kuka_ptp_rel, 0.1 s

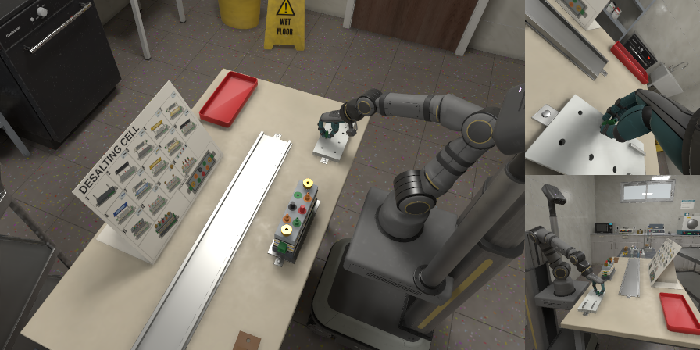R joints -20 -27 -49 136 -15 28 -11, 360 -157 37, 0 0 -100, 98 -18 0, 6, tips 13 30 104, 20 48 105, 5 49 105. Torso joints 386. Base. Camera 189 754 1033, 24 -54 -80, -92 -40 0

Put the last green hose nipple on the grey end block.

PTP_REL {A1 2.20, A2 -0.75, A3 3.94, A4 -2.32, A5 -0.36, A6 3.68, A7 2.97}
GRIP(0.0)
